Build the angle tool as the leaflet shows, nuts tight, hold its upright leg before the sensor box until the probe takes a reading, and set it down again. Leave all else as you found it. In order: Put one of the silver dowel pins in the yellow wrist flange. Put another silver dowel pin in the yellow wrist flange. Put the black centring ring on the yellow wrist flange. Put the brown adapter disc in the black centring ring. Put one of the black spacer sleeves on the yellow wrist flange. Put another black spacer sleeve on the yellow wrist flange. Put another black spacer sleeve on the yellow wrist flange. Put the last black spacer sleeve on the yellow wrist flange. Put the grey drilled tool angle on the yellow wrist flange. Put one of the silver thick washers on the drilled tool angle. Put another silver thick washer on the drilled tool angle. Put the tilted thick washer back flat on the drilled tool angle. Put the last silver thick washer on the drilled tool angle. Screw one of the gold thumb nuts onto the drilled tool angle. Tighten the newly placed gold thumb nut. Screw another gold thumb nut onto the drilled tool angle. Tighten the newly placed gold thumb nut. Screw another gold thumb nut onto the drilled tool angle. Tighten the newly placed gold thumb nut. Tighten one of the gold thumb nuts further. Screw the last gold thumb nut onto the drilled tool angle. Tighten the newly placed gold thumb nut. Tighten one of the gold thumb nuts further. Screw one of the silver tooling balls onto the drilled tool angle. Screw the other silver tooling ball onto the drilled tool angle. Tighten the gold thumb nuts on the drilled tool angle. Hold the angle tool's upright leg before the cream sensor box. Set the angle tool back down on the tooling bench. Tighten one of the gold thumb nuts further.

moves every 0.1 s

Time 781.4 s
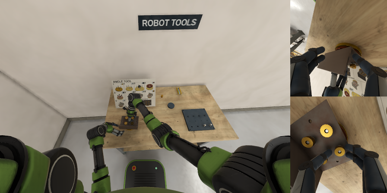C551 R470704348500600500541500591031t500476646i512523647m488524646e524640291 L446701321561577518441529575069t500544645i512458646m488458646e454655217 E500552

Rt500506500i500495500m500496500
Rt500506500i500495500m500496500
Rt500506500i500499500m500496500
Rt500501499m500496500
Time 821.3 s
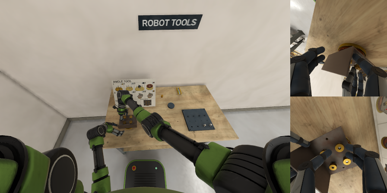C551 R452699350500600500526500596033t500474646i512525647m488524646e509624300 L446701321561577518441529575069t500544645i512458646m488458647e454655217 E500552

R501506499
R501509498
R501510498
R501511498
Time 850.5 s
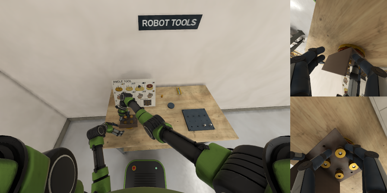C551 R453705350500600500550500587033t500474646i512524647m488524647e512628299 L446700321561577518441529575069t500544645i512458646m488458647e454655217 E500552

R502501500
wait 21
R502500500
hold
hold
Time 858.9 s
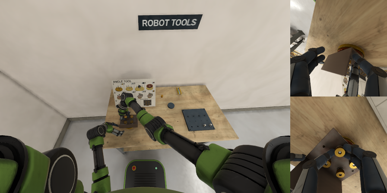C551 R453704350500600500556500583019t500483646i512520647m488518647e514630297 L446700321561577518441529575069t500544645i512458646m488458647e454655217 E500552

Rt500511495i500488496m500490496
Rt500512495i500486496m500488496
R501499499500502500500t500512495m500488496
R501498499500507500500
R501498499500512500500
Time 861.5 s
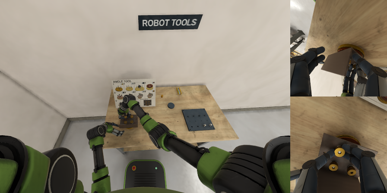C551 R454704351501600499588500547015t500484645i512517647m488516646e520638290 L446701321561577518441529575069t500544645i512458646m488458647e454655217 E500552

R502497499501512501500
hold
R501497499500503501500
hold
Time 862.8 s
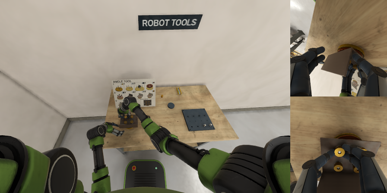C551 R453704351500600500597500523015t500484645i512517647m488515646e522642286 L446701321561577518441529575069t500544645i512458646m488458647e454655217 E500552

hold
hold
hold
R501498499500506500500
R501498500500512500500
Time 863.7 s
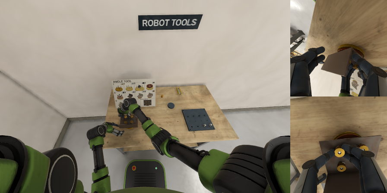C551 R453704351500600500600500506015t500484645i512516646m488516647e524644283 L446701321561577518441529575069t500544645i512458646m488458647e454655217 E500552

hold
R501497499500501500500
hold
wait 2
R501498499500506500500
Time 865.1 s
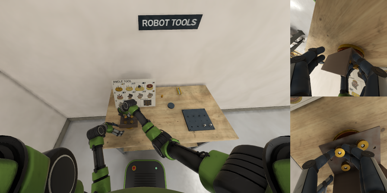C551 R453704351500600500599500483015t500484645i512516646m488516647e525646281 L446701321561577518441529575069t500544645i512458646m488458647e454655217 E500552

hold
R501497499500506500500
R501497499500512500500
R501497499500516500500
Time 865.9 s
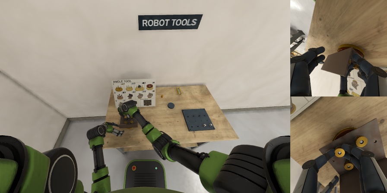C551 R453704351500600500594500466015t500484645i512516646m488516647e525647278 L446701321561577518441529575069t500544645i512458646m488458647e454655217 E500552

hold
hold
R501498498500506500500
R501498499500511500500
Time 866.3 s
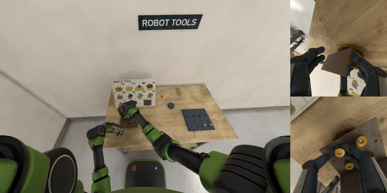C551 R453704351500600500593500463015t500484645i512516646m488516647e525647278 L446701321561577518441529575069t500544645i512458646m488458647e454655217 E500552

R501498499500515500500m500484493
R501498499500516500500
R501497499501513500500
hold
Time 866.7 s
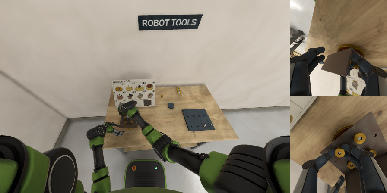C551 R453704352500600500586500449015t500484645i512516646m488517647e525647277 L446701321561577518441529575069t500544645i512458647m488458647e454655217 E500552

hold
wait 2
Rt500513495i500491497m500487495
R501498498t500505498i500497499m500495498
Rt500499500i500501500m500501500
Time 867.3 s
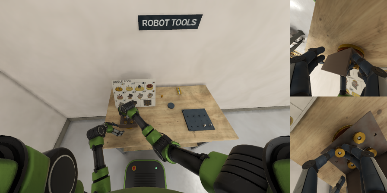C551 R453704352500600500585500447017t500483645i512516647m488518647e525648277 L446701321561577518441529575069t500544645i512458646m488458647e454655217 E500552

Rt500498500i500502500m500502500
Rt500497500i500503500m500503500
Rt500496500i500503500m500504500
Rt500493500i500507500m500505500
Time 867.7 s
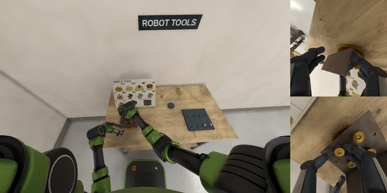C551 R453704352500600500585500447023t500480645i512520647m488521647e525648277 L446701321561577518441529575069t500544645i512458646m488458647e454655217 E500552

Rt500495500i500505500
hold
Rt500499500
R501499499500498500500
R500499498500490500500
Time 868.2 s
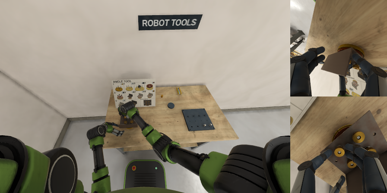C551 R453704352500600500585500448033t500475645i512524647m488524647e525648277 L446701321561577518441529575069t500544645i512458646m488458647e454655217 E500552

R500500498500478500500
R501500498500461499500
R501500498499447500500
R501499498499437500500
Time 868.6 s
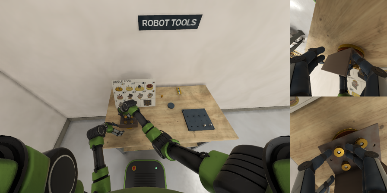C551 R453705351501600500599499486033t500475645i512524647m488524647e525646280 L446701321561577518441529575069t500544645i512458646m488458647e454655217 E500552

R500499498499432501500
R501499498500431501500
R501499498499432501500
R502498498499442501500
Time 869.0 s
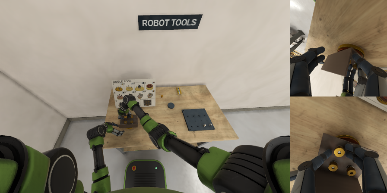C551 R454705351501600501582499557033t500475645i512524647m488524647e520639290 L446701321561577518441529575069t500544645i512458646m488458647e454655217 E500552

R502497498499454501500
R502498498499471501500
R501498498
hold
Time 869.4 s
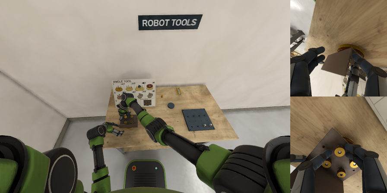C551 R454704350500600500560500580033t500475645i512524647m488524647e515632296 L446701321561577518441529575069t500544645i512458646m488458647e454655217 E500552

R501498499500498500500
R501499499
hold
hold
Rt500505500i500494499m500494499
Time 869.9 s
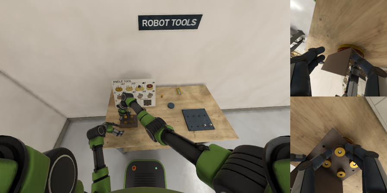C551 R454704350500600500559500581032t500475645i512524647m488524647e515631296 L446701321561577518441529575069t500544645i512458646m488458647e454655217 E500552

hold
Rm500494500
Rt500505500i500495500m500495500
Ri500501500m500496500
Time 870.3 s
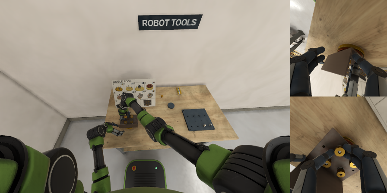C551 R454704350500600500559500581020t500481645i512520647m488518647e515631296 L446701321561577518441529575069t500544645i512458646m488458647e454655217 E500552

Rt500504500i500501500m500495500
Rt500501500i500499500m500499500
Rt500507497i500493498m500494497
Rt500512495i500488497m500489496
Rt500512495m500489496
R501499499500503500500t500512495m500489496
R500499499500509500500i500489496
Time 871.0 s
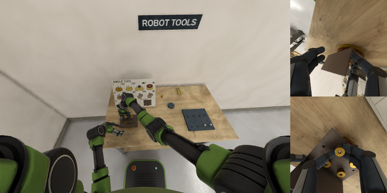C551 R454704350500600500560500580016t500484644i512519646m488515646e515632296 L446701321561577518441529575069t500544645i512458646m488458647e454655217 E500552

R500499499500519500500t500512495
R499499500500529500500t500513495i500488496
R500499500500536500500t500515494i500487496m500488496
R500499500500540500500t500516493i500486495m500486495
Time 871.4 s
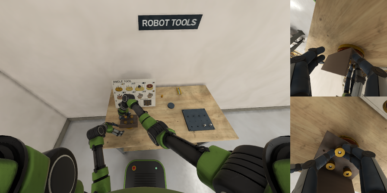C551 R453704351501600500581499559015t500484644i512517646m488516646e518636293 L446700321561577518441529575069t500544645i512458646m488458647e454655217 E500552

R500499499500538501500t500517493m500485494
R500499499500532501500
R501500499500523501500
hold
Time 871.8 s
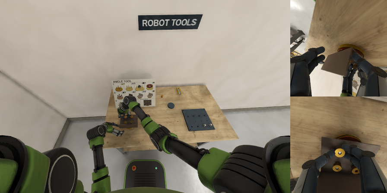C551 R453704351500600500596500529015t500484644i512516646m488517647e521641287 L446701321561577518441529575069t500544645i512458646m488458647e454655217 E500552

R501499498501507500500
Rt500516493i500490496m500483493
hold
R502500497500500500500
hold
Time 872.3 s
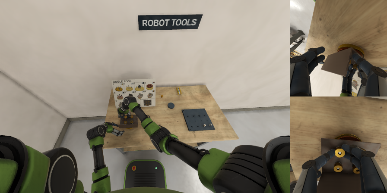C551 R453704351500600500597500526015t500484644i512516646m488517647e522642286 L446701321561577518441529575069t500544645i512458646m488458647e454655217 E500552

hold
Rt500512495i500492497m500487495
R502499496500499500500t500504498i500497499m500495498
R502499496500492500500t500499500i500501500m500501500
R503499496500482500500t500498500i500502500m500502500
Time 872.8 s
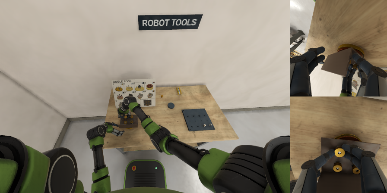C551 R453704351500600500596500530019t500482645i512518646m488518647e522642286 L446701321561577518441529575069t500544645i512458646m488458647e454655217 E500552

R503499496500468500500t500497500i500503500m500503500
R503499497500458500500t500496500i500503500m500504500
R502499498500457500500t500494500i500505500m500505500
R501498498499464500500t500495501i500506500
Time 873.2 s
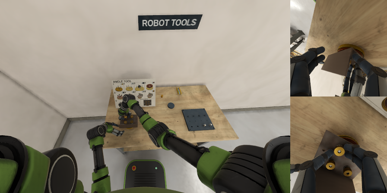C551 R454704350500600501575499566029t500477645i512522646m488523647e519637292 L446700321561577518441529575069t500544645i512458646m488458647e454655217 E500552

R501498498499476500500i500503500
hold
Rt500499500
hold
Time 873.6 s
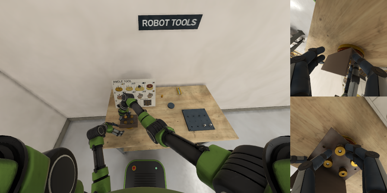C551 R454704350500600500564500577033t500475645i512525646m488524647e516633295 L446700321561577518441529575069t500544645i512458646m488458647e454655217 E500552

hold
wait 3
R501500499
R501501499
hold
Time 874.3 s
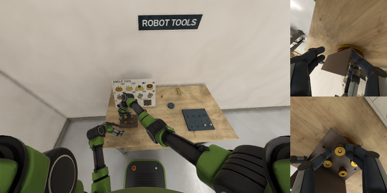C551 R454704350500600500564500576033t500474645i512525646m488524647e516633295 L446701321561577518441529575069t500544645i512458646m488458647e454655217 E500552

hold
hold
R501499500
hold
hold
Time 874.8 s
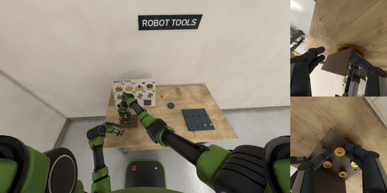C551 R454705350500600500564500576033t500474645i512525646m488524647e516633295 L446701321561577518441529575069t500544645i512458646m488458647e454655217 E500552

R501500500
hold
hold
R501499499
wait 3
Rt500504500i500496500m500496500
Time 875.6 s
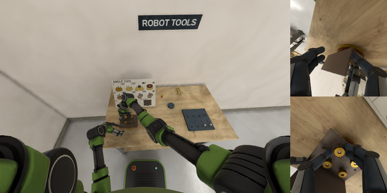C551 R454705350500600500564500576033t500475645i512525646m488524647e516633296 L446700321561577518441529575069t500544645i512458646m488458647e454655217 E500552

Rt500505500m500495500
Ri500496500m500495500
Rt500505500i500496500m500495500
Rt500505500i500496500m500495500
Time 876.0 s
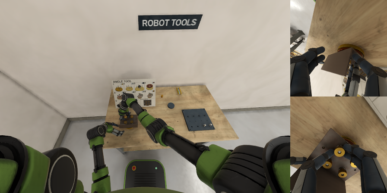C551 R454705350500600500564500576021t500481645i512520646m488518647e516633296 L446701321561577518441529575069t500544645i512458646m488458647e454655217 E500552

Rt500505500i500495500m500495500
Rt500499500i500501500m500495500
Rt500505498i500496499m500496499
Rt500517493i500487495m500488495
Rt500522490i500483494m500485493
R500499499500501500500t500520491
R500499499500505500500t500520490i500482493m500485493
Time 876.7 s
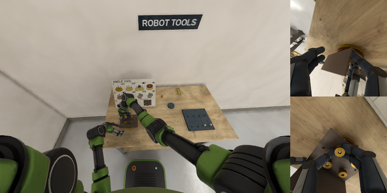C551 R454705350500600500565500576015t500484644i512519646m488514646e516633296 L446700321561577518441529575069t500544645i512458646m488458647e454655217 E500552

R500498500500511500500t500523489i500480492m500483493
R500498500500516500500t500525487i500477491m500481491
R500498500500520500500t500526486i500476490m500479490
R500498500500520500500
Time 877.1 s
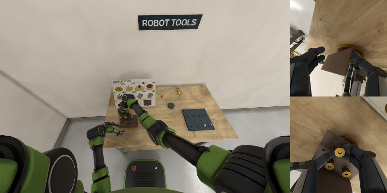C551 R454705350501600500576500565014t500485644i512518646m488514646e517635294 L446700321561577518441529575069t500544645i512458646m488458647e454655217 E500552

R500499500500519501500i500477490
R500499500501513501500
hold
hold
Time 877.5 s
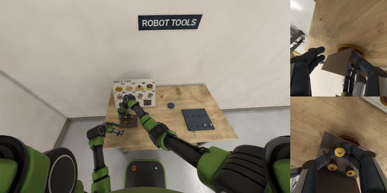C551 R453705351500600500584500554014t500485644i512518646m488513646e519638291 L446700321561577518441529575069t500544645i512458647m488458647e454655217 E500552

hold
R500499500500501500500
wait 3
R500499500500504500500
R500499500500508500500
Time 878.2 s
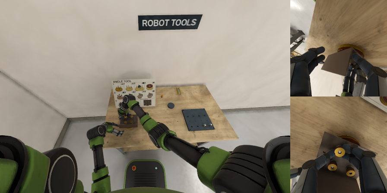C551 R453705350500600500585500553014t500485644i512518646m488513646e519638291 L446700321561577518441529575069t500544645i512458646m488458647e454655217 E500552

R500499501500511500500
R500499501500512501500
R500499501500512501500
R500499501500512501500
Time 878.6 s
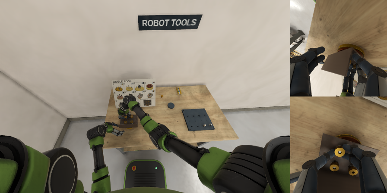C551 R453705351500600500590500543014t500485644i512518646m488514646e520639289 L446700321561577518441529575069t500544645i512458646m488458647e454655218 E500552

hold
hold
hold
hold
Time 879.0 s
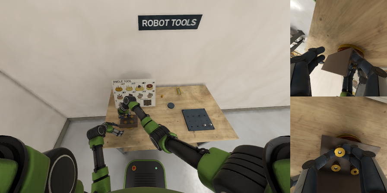C551 R453705351500600500593500537014t500485644i512518646m488514646e521640288 L446700321561577518441529575069t500544645i512458646m488458647e454655218 E500552

R501499501500505500500
R501499501500508500500
R501499501501511500500
R501499500501512500500
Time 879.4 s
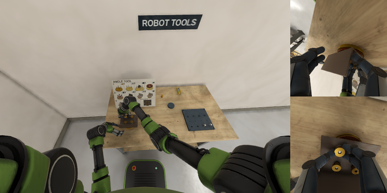C551 R453705351500600499595500531014t500485644i512518646m488514646e522641288 L446700321561577518441529575069t500544645i512458646m488458647e454655217 E500552

R501499500501513500500
R501498500500512500500
R501498500500509500500t500525487i500476489m500481491
hold
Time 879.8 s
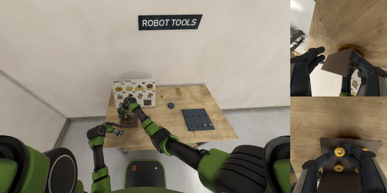C551 R453705351500600500598500520014t500485644i512518646m488513646e523643286 L446700321561577518441529575069t500544645i512458646m488458647e454655217 E500552

hold
hold
hold
R501499500500505500500
R500499500500508500500
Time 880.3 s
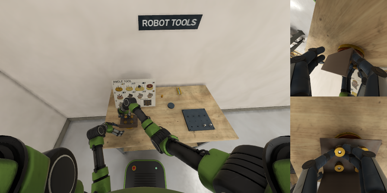C551 R453705351501600500598499518014t500485644i512518646m488513646e523643285 L446700321561577518441529575069t500544645i512458646m488458647e454655217 E500552

R500498500500511501500
R501498500500513501500
R501498501500513501500
R501499501500512500500
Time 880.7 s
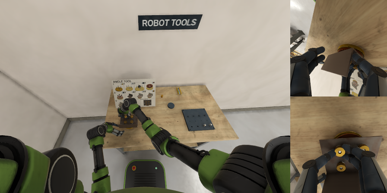C551 R453704351500600500600500506006t500489642i512516645m488509644e523644284 L446700321561577518441529575070t500544645i512458646m488458647e454655217 E500552

R502500501500509500500i500480492m500485493
hold
Rt500514494i500474490m500495498
Rt500506499i500481492
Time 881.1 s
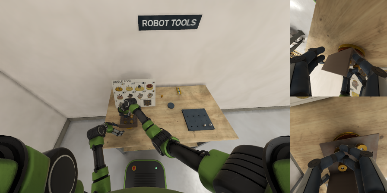C551 R453703353499600501600501498000t500506634i512510644m488494636e524644283 L446701321561578518441529575070t500544645i512458646m488458647e453655218 E500552

Rt500503500m500500502
R501505496
Rt500503499
hold
R501504496
R501502496
